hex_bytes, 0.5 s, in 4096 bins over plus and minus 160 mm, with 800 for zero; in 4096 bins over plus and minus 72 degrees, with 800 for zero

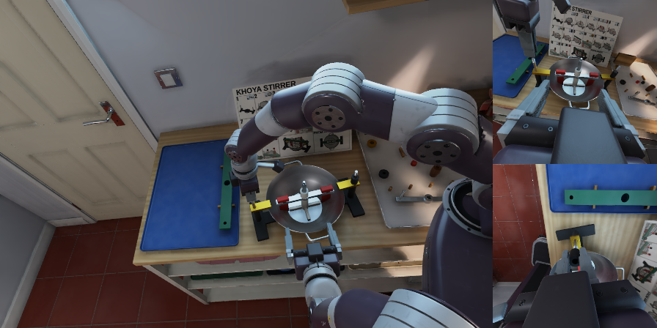R -121 741 428, -7 100 -2, -19 0 98, 20. L 34 709 282, -5 40 92, 100 0 5, 94. Base. Camera 937, -14 80 58, 98 18 0

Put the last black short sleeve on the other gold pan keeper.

800807841800800800FF5800800800800800800000800800800
